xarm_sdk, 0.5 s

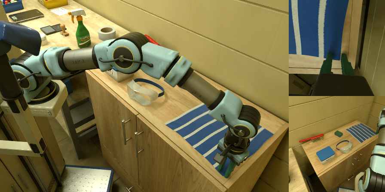R -39 -817 -7, 1 0 -100, -76 -66 -1, 18. Camera -486 -596 688, 76 7 -65, 9 -100 -1
arm.set_servo_cartesian([-39.3, -817.4, -6.7, -179.4, -0.2, -49.0])
arm.set_gripper_position(192)

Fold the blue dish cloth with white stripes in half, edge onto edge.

arm.set_servo_cartesian([-34.3, -812.8, -9.5, -179.7, -0.5, -49.0])
arm.set_gripper_position(0)
